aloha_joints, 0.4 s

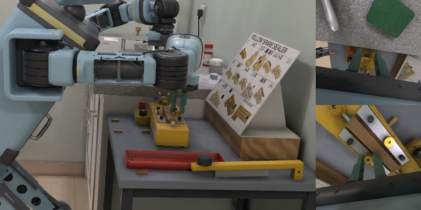R joints 125 9 -87 89 -88 93 -158, 490 24 87, 0 0 -100, -86 51 0, 22. L joints 143 55 -92 114 -72 99 -30, 452 259 187, 0 -1 -100, 100 -1 0, 29. Torso joints 329. Base. Camera 217 -1636 536, 12 96 -25, 99 -10 9
[2.502, 0.964, -1.600, 1.994, -1.263, 1.724, -0.530, 0.27, 2.174, 0.156, -1.518, 1.561, -1.533, 1.628, -2.765, 0.20, 0.329, 0.000, 0.000, 0.000]

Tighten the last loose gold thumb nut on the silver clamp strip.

[2.502, 0.964, -1.601, 1.994, -1.263, 1.724, -0.530, 0.27, 2.176, 0.153, -1.520, 1.554, -1.528, 1.629, -1.929, 0.12, 0.329, 0.000, 0.000, 0.000]
